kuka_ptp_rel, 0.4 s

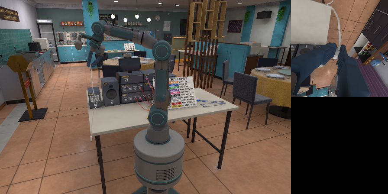R joints -71 -7 84 -9 78 66, 210 414 1302, 28 35 -89, -14 93 33, 9. Torso joints 67. Base. Camera -964 276 1511, 92 -18 -36, -19 -98 -1

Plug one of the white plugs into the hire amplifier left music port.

PTP_REL {A1 -1.02, A2 0.57, A3 5.33, A4 -1.15, A5 -2.16, A6 1.02}
GRIP(4.8)
